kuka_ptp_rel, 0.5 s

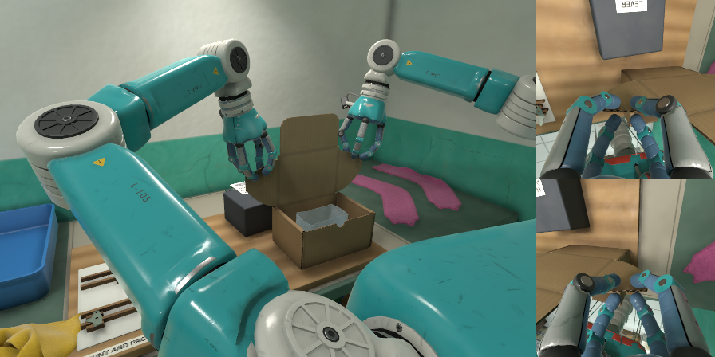R joints 112 32 -74 48 -63 96 -11, 573 -67 193, -5 27 -96, -57 -80 -20, 21, tips 0 -17 123, 17 0 123, 0 17 123, -17 0 123. L joints 104 59 -67 83 -67 92 17, 525 184 192, 5 -27 -96, 82 -54 19, 20, tips 0 17 123, 17 0 123, 0 -17 123, -17 0 123. Torso joints 294. Base. Camera -68 334 415, 89 -26 -37, -28 -96 0

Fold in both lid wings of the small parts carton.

R: PTP_REL {A1 -1.29, A2 0.35, A3 -0.21, A4 2.64, A5 -0.39, A6 -1.88, A7 1.26}
R: GRIP(3.8)
R: SET_thumb({thumb_x 0.0, thumb_y 6.2, thumb_z 0.1})
R: SET_index({index_x -6.9, index_y 0.0, index_z 0.3})
R: SET_middle({middle_x 0.0, middle_y -8.3, middle_z -0.6})
R: SET_ring({ring_x 8.5, ring_y 0.0, ring_z -0.6})
L: PTP_REL {A1 -1.11, A2 -0.28, A3 -0.35, A4 0.81, A5 -0.74, A6 -1.37, A7 0.23}
L: GRIP(3.6)
L: SET_thumb({thumb_x 0.0, thumb_y -7.1, thumb_z 0.1})
L: SET_index({index_x -6.8, index_y 0.0, index_z 0.3})
L: SET_middle({middle_x 0.0, middle_y 6.8, middle_z 0.3})
L: SET_ring({ring_x 8.2, ring_y 0.0, ring_z 0.4})
